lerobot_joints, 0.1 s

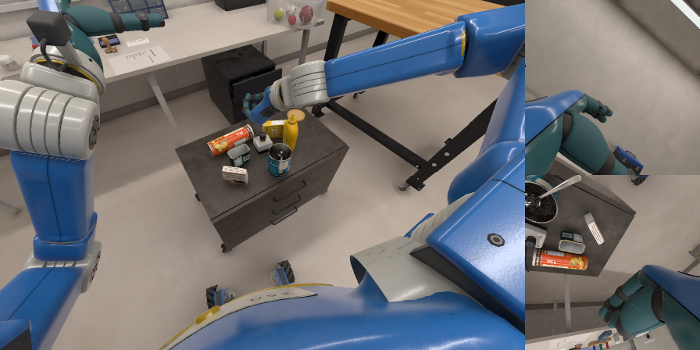R joints 90 79 -97 127 41 -30 -63, 600 -147 428, 98 11 -18, -21 61 -77, 0, tips 14 48 121, 22 49 125, 4 45 122. L joints 38 23 -16 139 -4 -69 106, 546 54 676, 65 -76 1, -71 -61 -35, 96, tips 15 12 123, 21 -106 124, 4 -106 125. Torso joints 514. Base. Head -18 56. Camera 121 -23 770, 53 -17 -83, -31 -95 0
{"right_j1.pos": 90.1, "right_j2.pos": 78.6, "right_j3.pos": -97.0, "right_j4.pos": 126.9, "right_j5.pos": 41.5, "right_j6.pos": -29.8, "right_j7.pos": -63.0, "right_grip.pos": 0, "right_thumb_x.pos": 14.1, "right_thumb_y.pos": 48.4, "right_thumb_z.pos": 120.8, "right_index_x.pos": 22.1, "right_index_y.pos": 49.1, "right_index_z.pos": 124.9, "right_middle_x.pos": 3.8, "right_middle_y.pos": 45.4, "right_middle_z.pos": 122.4, "left_j1.pos": 37.7, "left_j2.pos": 22.8, "left_j3.pos": -16.1, "left_j4.pos": 138.8, "left_j5.pos": -3.9, "left_j6.pos": -68.5, "left_j7.pos": 106.4, "left_grip.pos": 100, "left_thumb_x.pos": 15.1, "left_thumb_y.pos": 11.9, "left_thumb_z.pos": 123.1, "left_index_x.pos": 21.2, "left_index_y.pos": -105.6, "left_index_z.pos": 124.3, "left_middle_x.pos": 4.1, "left_middle_y.pos": -106.2, "left_middle_z.pos": 125.3, "t1.pos": 513.6, "forward.pos": 0.0, "left.pos": 0.0, "turn_left.pos": 0.0, "pan.pos": -18.0, "tilt.pos": 55.7}

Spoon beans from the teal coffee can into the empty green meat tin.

{"right_j1.pos": 90.9, "right_j2.pos": 78.9, "right_j3.pos": -97.2, "right_j4.pos": 126.9, "right_j5.pos": 42.6, "right_j6.pos": -29.8, "right_j7.pos": -63.6, "right_grip.pos": 0, "right_thumb_x.pos": 18.8, "right_thumb_y.pos": 67.6, "right_thumb_z.pos": 110.7, "right_index_x.pos": 18.5, "right_index_y.pos": 30.0, "right_index_z.pos": 115.0, "right_middle_x.pos": 4.8, "right_middle_y.pos": 40.4, "right_middle_z.pos": 119.4, "left_j1.pos": 38.4, "left_j2.pos": 22.8, "left_j3.pos": -15.6, "left_j4.pos": 138.8, "left_j5.pos": -3.3, "left_j6.pos": -69.2, "left_j7.pos": 106.1, "left_grip.pos": 100, "left_thumb_x.pos": 15.1, "left_thumb_y.pos": 11.9, "left_thumb_z.pos": 123.1, "left_index_x.pos": 21.2, "left_index_y.pos": -105.6, "left_index_z.pos": 124.3, "left_middle_x.pos": 4.1, "left_middle_y.pos": -106.1, "left_middle_z.pos": 125.3, "t1.pos": 487.9, "forward.pos": 0.0, "left.pos": 0.2, "turn_left.pos": 0.0, "pan.pos": -18.0, "tilt.pos": 55.7}
